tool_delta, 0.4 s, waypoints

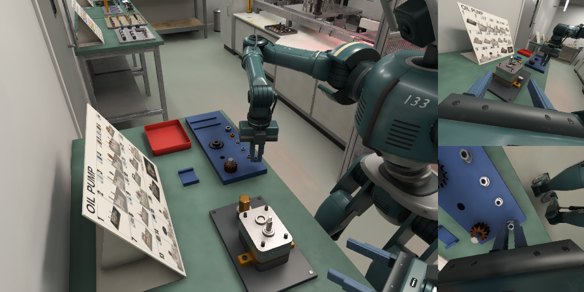R 105 573 753, -2 100 -1, 100 2 3, 12. L 222 493 333, -75 13 65, 66 1 75, 75. Base. Camera 631, -1 57 82, 100 2 0

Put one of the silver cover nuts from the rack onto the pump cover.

R439502413499499443494 L500500500500500500500 B500500500
